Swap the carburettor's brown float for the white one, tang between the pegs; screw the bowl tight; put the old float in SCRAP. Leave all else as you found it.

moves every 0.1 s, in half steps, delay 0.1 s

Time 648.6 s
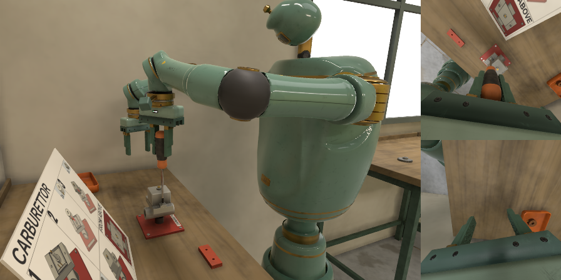C513 R437575499501600500430501428070e481504553 L469554428499600500412499547029e516509373

L500476500500468500500
L500468502500440500500
L500458502500416500500
L500456506500402500500
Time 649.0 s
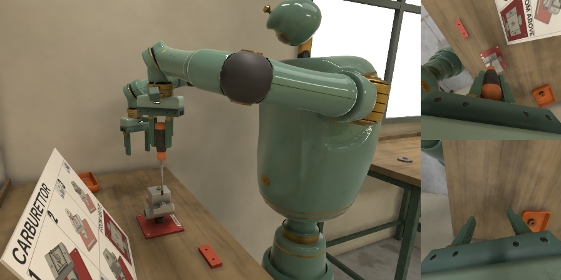C513 R437575499501600500430501428070e481504553 L469548428499600499401500513029e517502374

L496462514500394500500
L491474526500394500500
L485486537500394500500
L481494545500392500500
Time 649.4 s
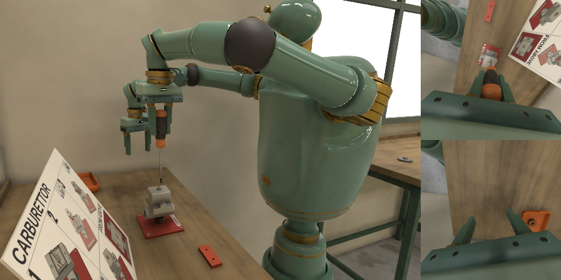C513 R437575499501600500430501428070e481504553 L468541432500600499422500438029e518488379

L480498547500392502500
L479500545500394502500
L483506539500394502500e490492550
L489518526500394502500e493504528
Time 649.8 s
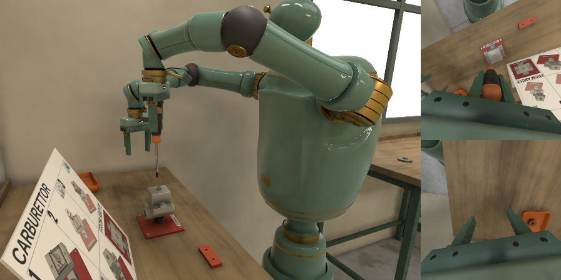C513 R437575499501600500430501428070e481504553 L464541443501600499494499400029e516481392

L494526514502394502500e492508514
L500530504502398500500e492514502
L502532500500406500500e496510500
L502524500500430500500e500504498
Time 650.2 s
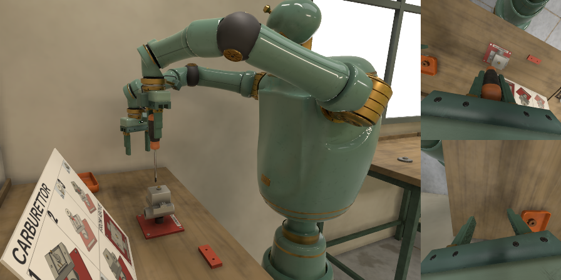C513 R437575499501600500430501428070e481504553 L463547446501600500567499426029e515482397

L502514500500456502500e498508494
L500506500500478502500e500508492
hold
L502498500
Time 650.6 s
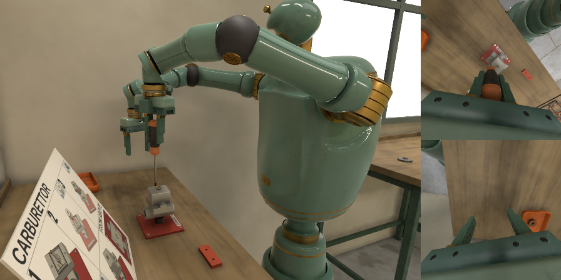C513 R437575499501600500430501428070e481504553 L463550446500600500586500449029e514484396

hold
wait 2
L502504500
L502508502500500498500
L502512502
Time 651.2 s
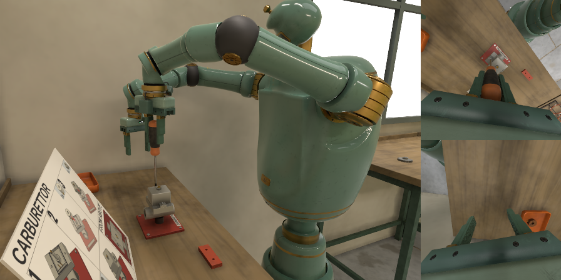C513 R437575499501600500430501428070e481504553 L463551446501600500586500448029e514484396

L502512500
L500508500
L500506500
L502508500
